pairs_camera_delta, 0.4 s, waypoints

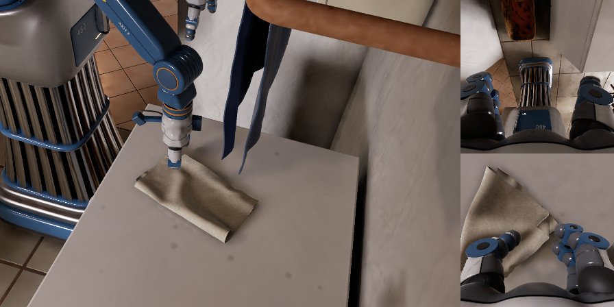R -117 -8 984, -10 67 74, 1 -74 67, 45, tips 0 -34 116, 15 33 118, -15 33 117. L -78 -340 1128, -10 67 74, -25 70 -67, 115, tips 0 72 116, 15 -71 117, -15 -71 117. Camera 1636, 10 -67 -74

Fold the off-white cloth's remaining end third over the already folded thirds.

R: position x=-2 y=-20 z=-39 rotation rx=-1.2 ry=+8.0 rz=+8.9 grip=-1 thumb thumb_x=+0 thumb_y=+0 thumb_z=+0 index index_x=+0 index_y=+0 index_z=-1 middle middle_x=+0 middle_y=+0 middle_z=+0 | L: position x=+0 y=+0 z=+0 rotation rx=+0.0 ry=+0.0 rz=+0.0
